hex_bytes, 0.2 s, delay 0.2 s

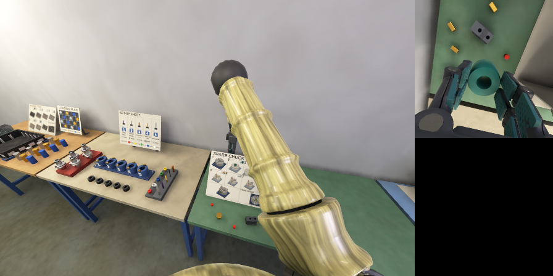R 182 660 803, 0 100 0, -27 0 -96, 49. Base. Camera 832, 0 57 82, 100 0 0

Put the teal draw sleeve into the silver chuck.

ACA7D976E7FD8048DCA72800800800
